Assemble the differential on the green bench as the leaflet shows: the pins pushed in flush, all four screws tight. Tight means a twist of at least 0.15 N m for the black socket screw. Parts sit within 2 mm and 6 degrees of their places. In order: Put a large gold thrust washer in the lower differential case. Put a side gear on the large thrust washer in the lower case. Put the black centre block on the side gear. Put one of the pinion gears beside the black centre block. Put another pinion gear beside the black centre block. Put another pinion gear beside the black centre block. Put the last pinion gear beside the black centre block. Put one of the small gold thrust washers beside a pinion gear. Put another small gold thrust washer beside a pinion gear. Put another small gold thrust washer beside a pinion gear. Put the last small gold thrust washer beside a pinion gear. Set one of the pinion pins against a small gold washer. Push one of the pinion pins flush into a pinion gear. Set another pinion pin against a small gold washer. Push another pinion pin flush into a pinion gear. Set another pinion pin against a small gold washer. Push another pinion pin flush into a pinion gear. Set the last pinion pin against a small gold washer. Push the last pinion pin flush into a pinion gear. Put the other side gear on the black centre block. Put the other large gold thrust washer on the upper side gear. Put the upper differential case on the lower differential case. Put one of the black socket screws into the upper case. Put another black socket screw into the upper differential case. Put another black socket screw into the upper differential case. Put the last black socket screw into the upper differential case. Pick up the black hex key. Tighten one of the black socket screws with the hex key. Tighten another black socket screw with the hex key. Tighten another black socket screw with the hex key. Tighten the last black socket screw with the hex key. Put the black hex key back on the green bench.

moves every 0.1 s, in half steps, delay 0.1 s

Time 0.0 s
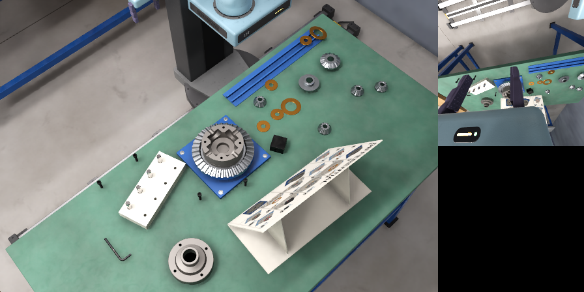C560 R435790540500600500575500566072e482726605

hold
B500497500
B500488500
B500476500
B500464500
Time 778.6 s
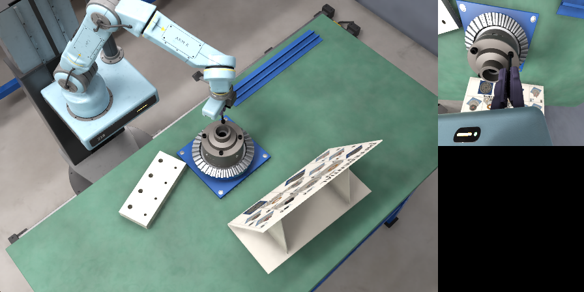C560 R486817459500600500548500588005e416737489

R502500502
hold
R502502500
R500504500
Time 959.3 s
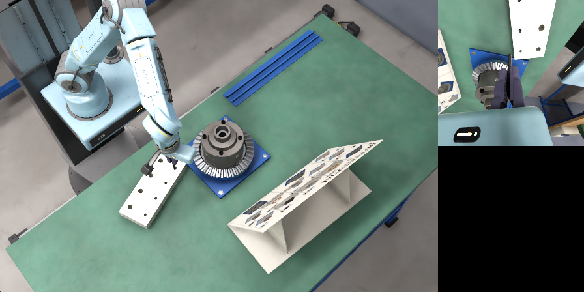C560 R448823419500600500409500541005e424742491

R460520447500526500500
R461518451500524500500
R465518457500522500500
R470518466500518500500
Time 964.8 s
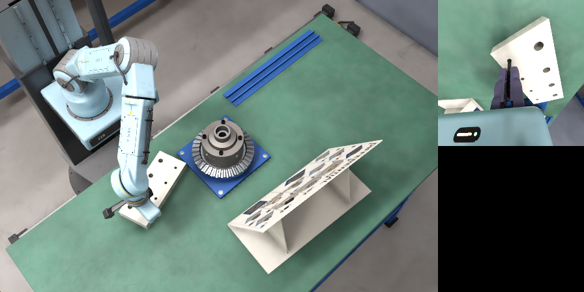C560 R426849393500600500431500572005e431758464

R500502498
R500502498
hold
R500500500
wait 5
R500500500500500500514
R500500500500500500508
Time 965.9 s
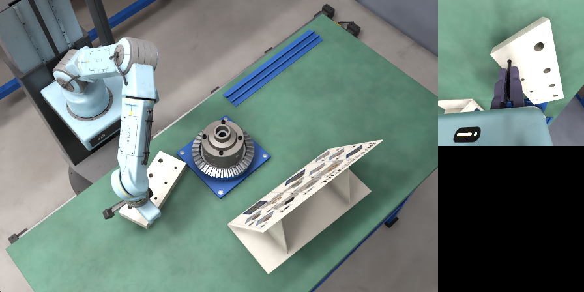C560 R426849392500600500431500572005e431758464

R498502502
hold
R500500502500500500510
R500500502
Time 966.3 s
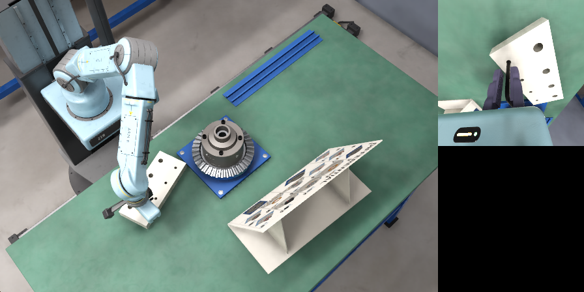C560 R426849393500600500431500572014e431758464

R496500504500500500514
R496500504
R498500504
R498500504
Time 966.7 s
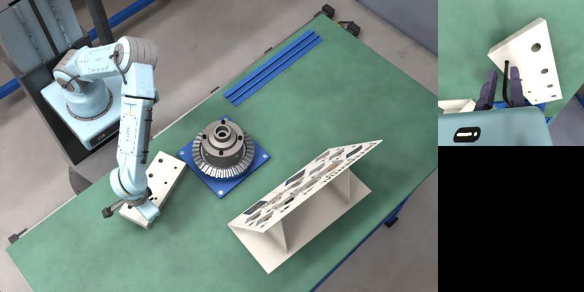C560 R425849394500600500431500572028e431758464

hold
hold
hold
R500492500
R500482498
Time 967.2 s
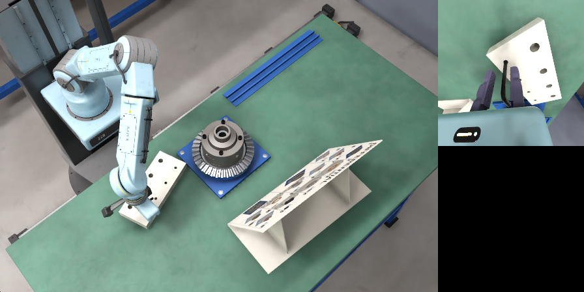C560 R425849394500600500431500572028e430757465

R496474500
R494468502500502500500
R498460502500504496500
R500458502500508494500
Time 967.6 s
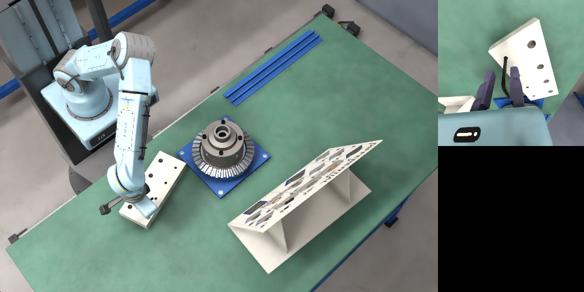C560 R424842394501600500432501573028e428753467

R498470502501516490500
R500486504499522484500
R500494506499524482500
R498496506501526482500
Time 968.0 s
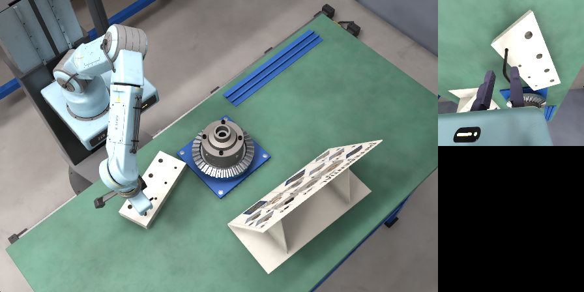C560 R424837395510599499442507581028e423749468

R500496506501526484500
R500496506499526484500
R500494506499524482500
R498494504499524482500
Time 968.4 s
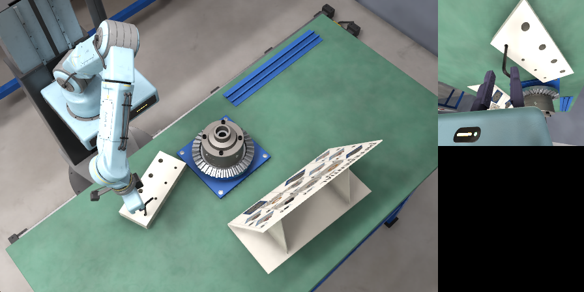C560 R424836396522597495461514591028e419745469

R498494504499526482500
R500496506499526484500
R500496506499524484500
R500496506501524482500
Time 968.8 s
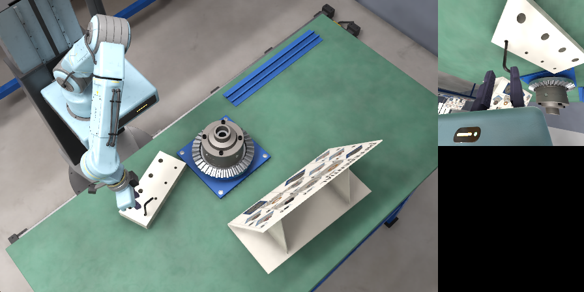C560 R423835397532594490479518596028e415743470

R498496504501524482500
R498496502499524484500
R498498504499524484500
R498498504499522484500
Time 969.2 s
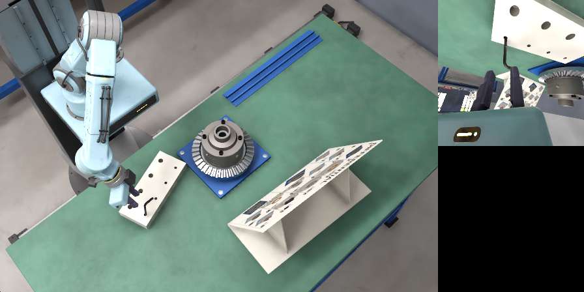C560 R423834398543588482502519598028e410739472

R500500504499520486500
R502504502501518488500
R502504500501516490500
R502506500499516490500
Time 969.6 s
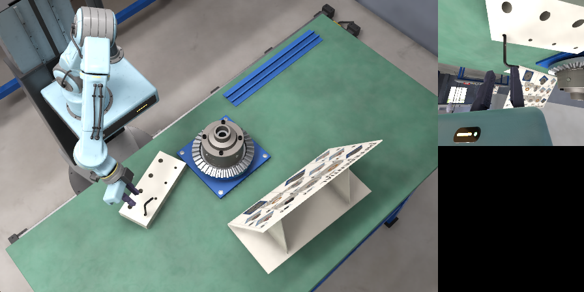C560 R423834398548584476517519597028e408738472

R502506502499516488500
R502506502501516488500
R504506500501516488500
R504508502499516488500
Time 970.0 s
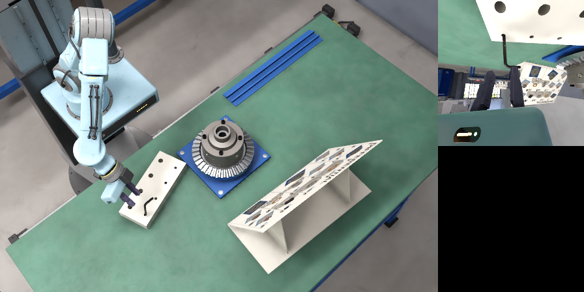C560 R424836399552579468532516593028e406737472

R502508502499518490500e506502500
R502506504499518490500
R502506502499516488500
R500506500501516488500
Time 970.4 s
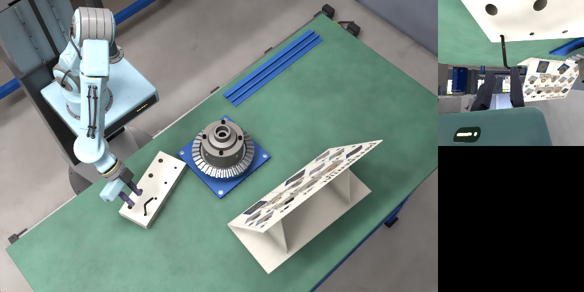C560 R424837399554574461545514588028e407738472

R502506500501516488500
R504508502499516488500
R502508500499516488500
R502508500501516490500
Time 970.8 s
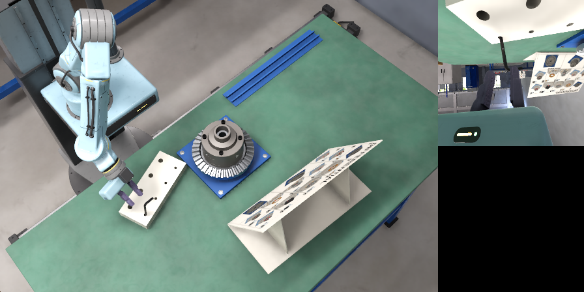C560 R425839399556569454557509582028e408739471

R502508500501518490500
R502506500499516488500
R500506500499514488500
R500504500501514492500
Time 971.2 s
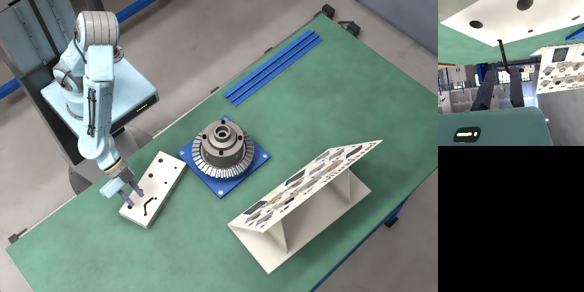C560 R425840399555564446567504574028e410740470

R500504500500510494500e512506503
R500502500500506494500
R500502498500504498500
hold
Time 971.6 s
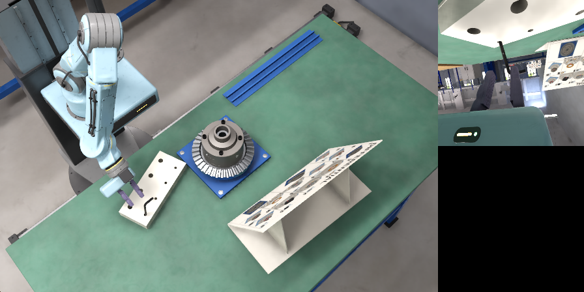C560 R425841399554562443572500569028e411741470

R500500500
hold
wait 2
R502502500
R504504496
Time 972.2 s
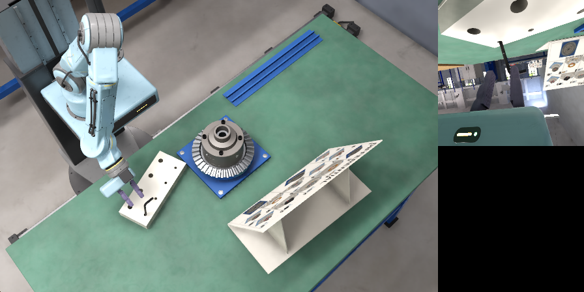C560 R425841399554562443573500569028e412741470

R506506494
R507508492
R507508492
R507508492500500498503
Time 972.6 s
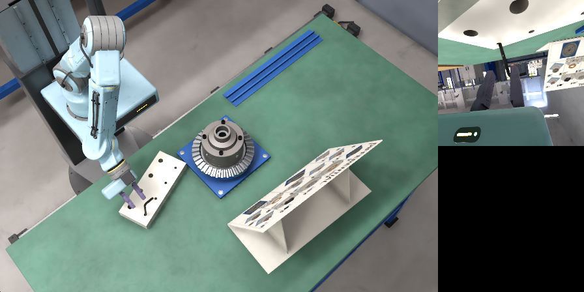C560 R426843398554562443573501569028e413742469

R505508492500500498503
R505506492500500500503
R506506494500500500496
R506506494
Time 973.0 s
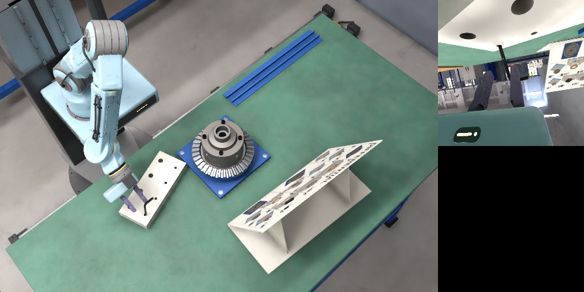C560 R428844396554561443573500569031e415744467

R505508492500500500495
R504508494
R504508494
R502506494500500500496
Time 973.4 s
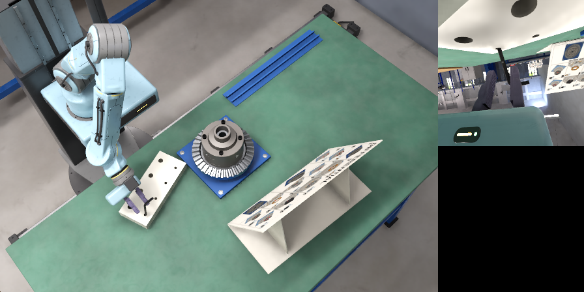C560 R429846395554561443573500569026e416746465

R498502494
R496500494500500500495
R494500494
R494500494500500500496
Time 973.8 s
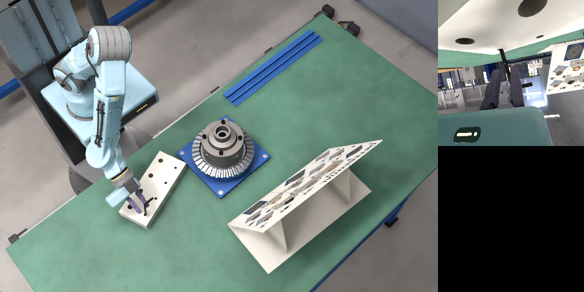C560 R428846393554562443573500569017e416746464

R496500494
R498500496
R498500498
hold
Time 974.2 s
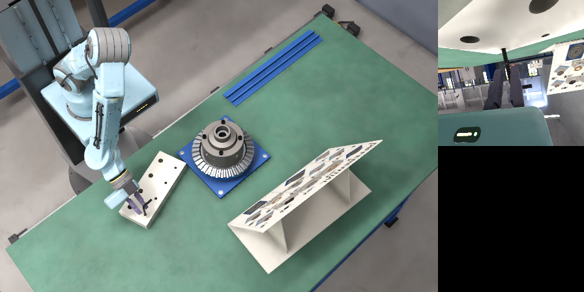C560 R427846392554561443573500569013e416746463

hold
hold
R500500500500500500487
hold
hold
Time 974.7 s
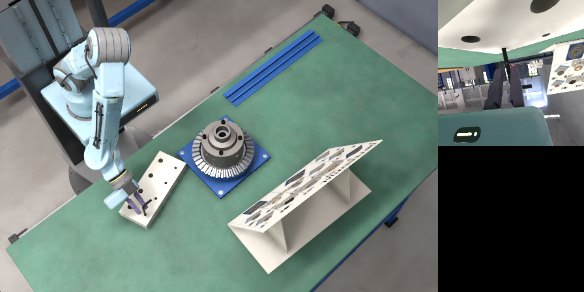C560 R427846392554561443573500569010e416746463

hold
hold
hold
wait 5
Re478490492
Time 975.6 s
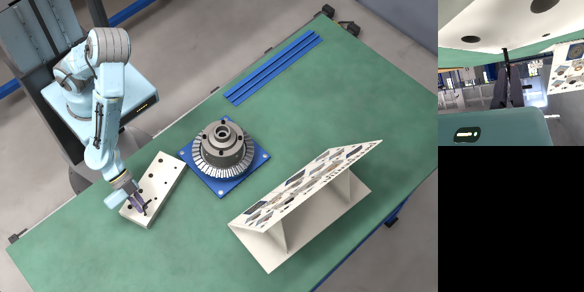C560 R427846392554562443573500569006e416746463

Re459484485
R500500500500500500500e455484483
Re457486483
Re459488483
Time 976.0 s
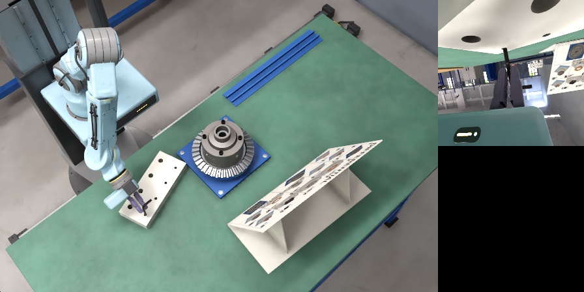C560 R427846392554562443573500569006e406743460

Re461490485
Re461492485
Re461494485
Re463494485
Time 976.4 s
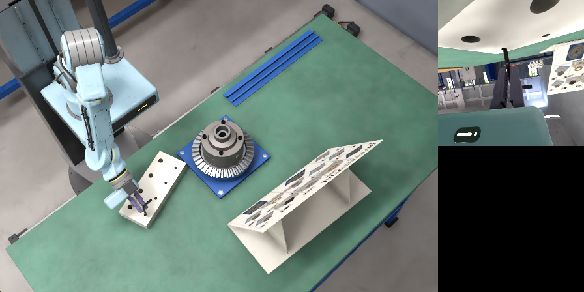C560 R427846392554562443573500569006e400741457

Re463496485
Re463498483
Re463498485
Re465500486
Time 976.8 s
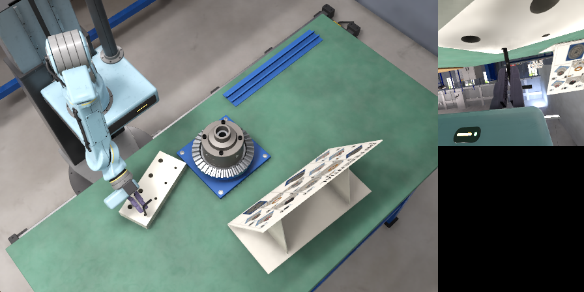C560 R427846392554562443573500569006e390740454

Re465500486
Re465502486
Re467502484
Re467504484
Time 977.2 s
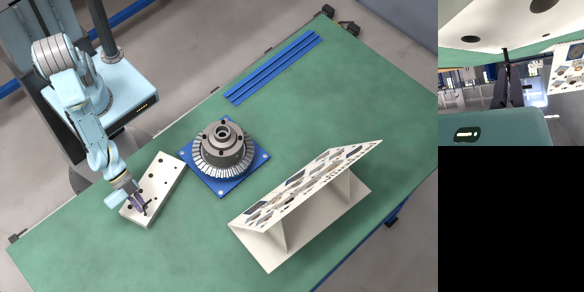C560 R427846392554562443573500569006e382740450

Re467504486
R500496500
R500490500
R500486500
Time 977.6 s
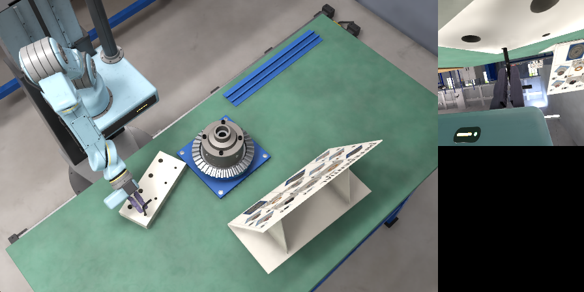C560 R427846392554562443573500569006e378740450

R498486500
R500484500
R500484500
R502484500
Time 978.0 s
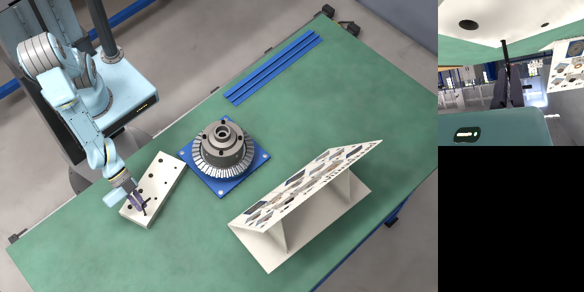C560 R427843392554562443573500569006e377739452

R502484500
R500482500
R498482500
R498484498502502502500
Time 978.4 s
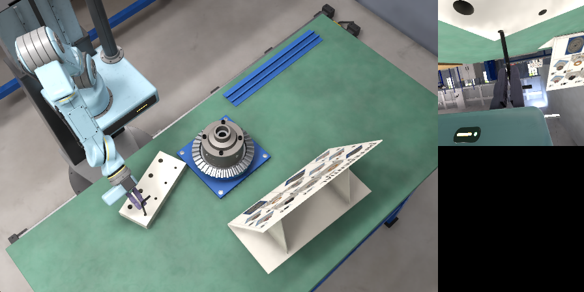C560 R427839392554562443573500569006e375736455

R498484496504502504500
R496484494506502506500
R491484491507504509500
R491488487511506509500
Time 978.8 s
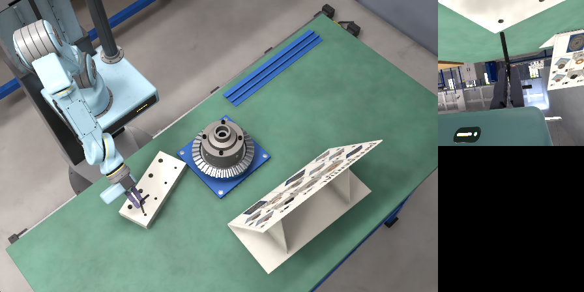C560 R426835391551566444574500567006e374734459

R491492487513506511500
R491496483515504513500
R493498483517504513500
R491498481519506515500
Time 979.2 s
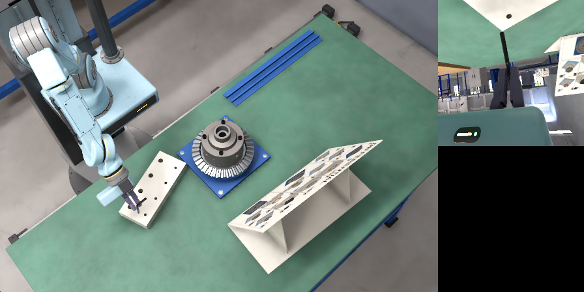C560 R425834388543575450576500565006e371735458

R491498479519506515500
R489498479519504515500
R488500477521504516500
R489500479521506517500
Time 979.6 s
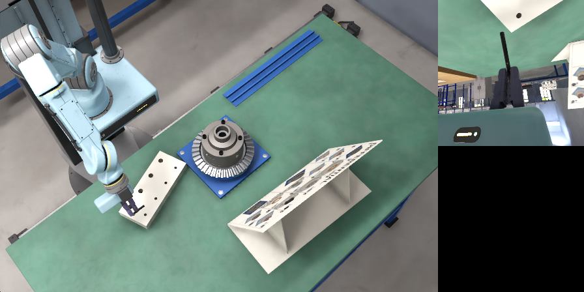C560 R422833384531586460579500561006e366738452

R491502479521506517500
R491504481521504517500
R487508481521502516500
R487512483521500516500
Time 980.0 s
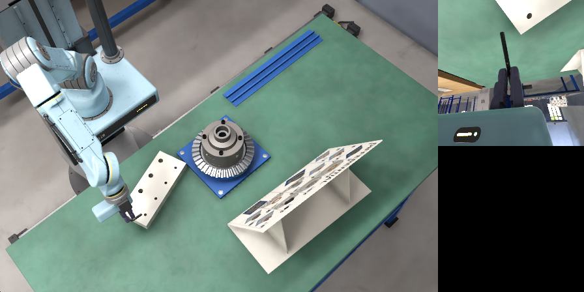C560 R420834379518595474581500558006e368742445

R489516483521500516500
R489516485521498517500
R487516485521498517500
R485516485521500516500
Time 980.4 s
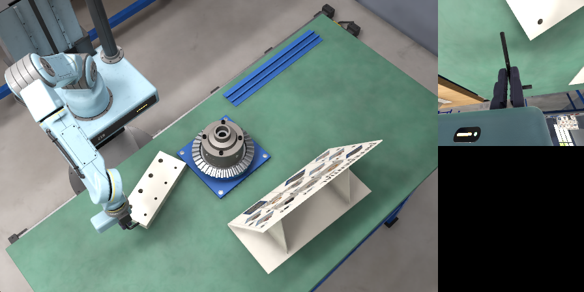C560 R417837376506599490581501559006e371749438

R487516483521500516500
R487514483521498516500
R489514485521498516500
R487514485521498516500
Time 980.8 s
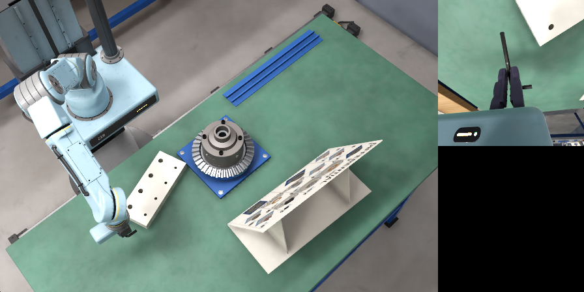C560 R415840373496600504580500560006e374755432

R489514485521498516500
R489512485519500515500
R489512487515500513500
R491512487513498511500
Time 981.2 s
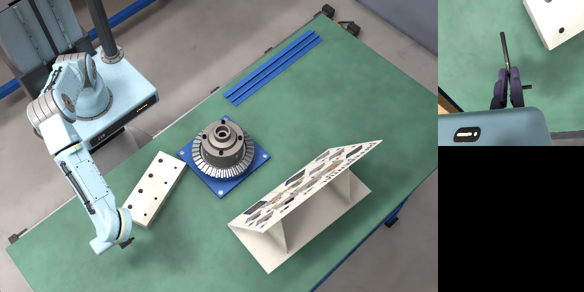C560 R412843369485597520580500560006e380765425

R493514489511498509500
R495516492511500509500
R494516494509500509500
R494520494510498507500
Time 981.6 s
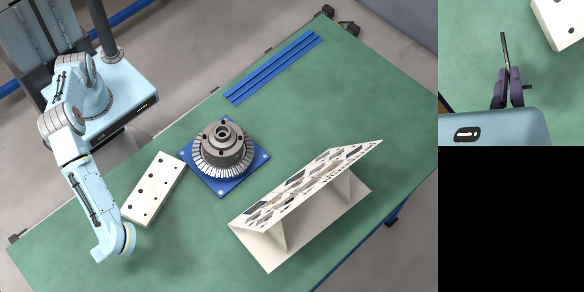C560 R410846367478593529579500561006e385773420

R494520496510498507500
R494520496509498509500
R494520496509498509500
R494520498509500509500
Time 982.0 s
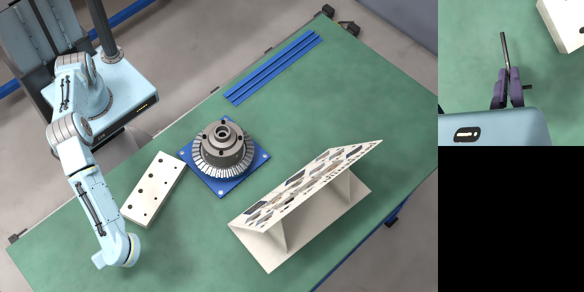C560 R409851366471589536578500562006e389782417

R492520497509500509500
R492520497510498507500
R494522498510498507500
R496518496509498509500
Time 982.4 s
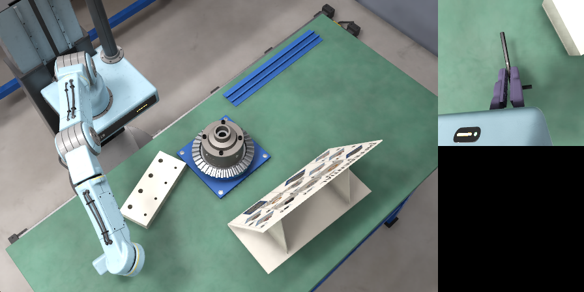C560 R407855365466584542578500563006e392789414

R496518496510498507500
R496514498506500504500
R496510500504500504500
R498506502
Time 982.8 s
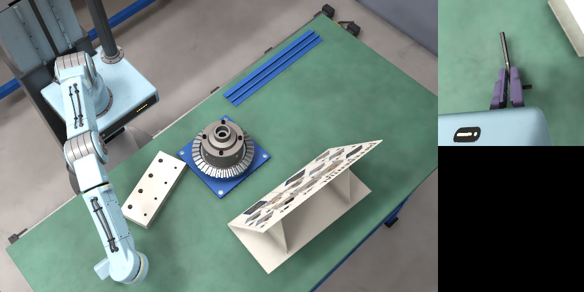C560 R406858365462580547578500563006e395796413

R500504500
hold
R500500500
hold
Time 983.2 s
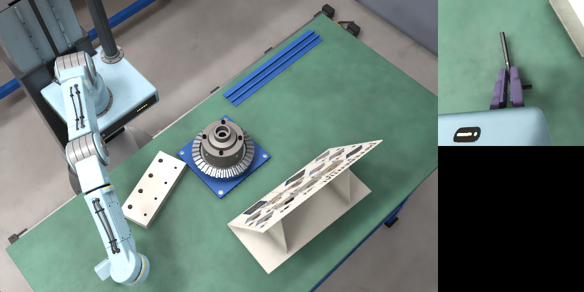C560 R406859365461579547577500563006e395796413

hold
hold
R500502500502500500500
R500504498
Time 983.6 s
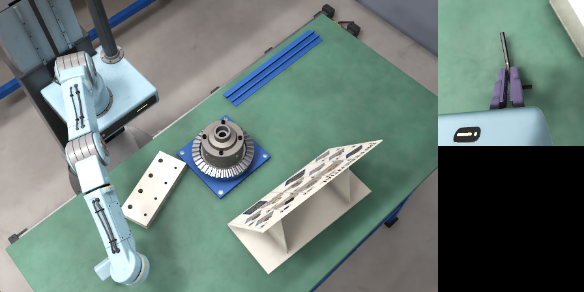C560 R406859365461579548577500563006e395796413

R500506498
R498506500
R498506500
R500506500
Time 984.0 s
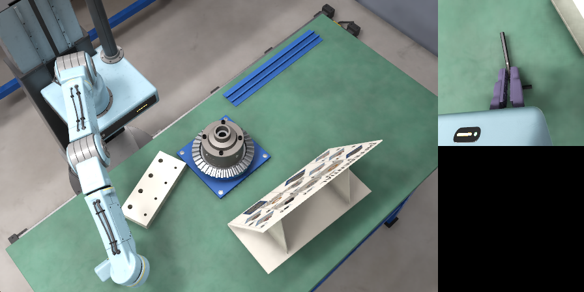C560 R406860364461579548577500563006e395798412

R500504500
hold
R500504500
hold
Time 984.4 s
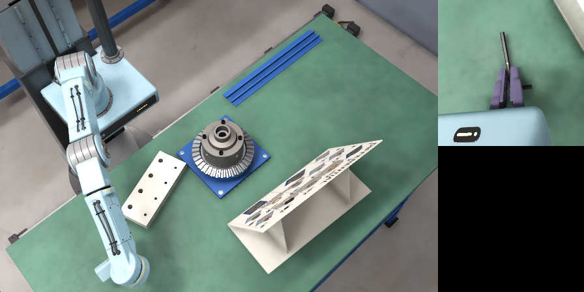C560 R406861364461579548577500563006e395798412

R500500500
hold
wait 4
R500500500500500500515
R500500500500500500507
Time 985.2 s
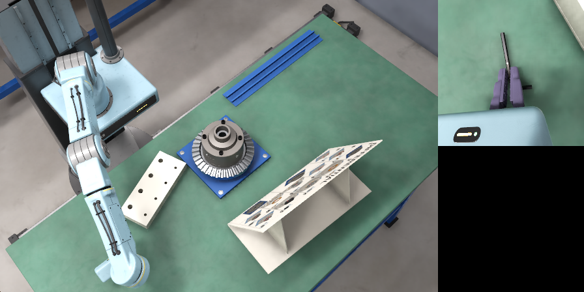C560 R406861364461579548577500563007e395798412

hold
hold
R500500500500500500507
hold
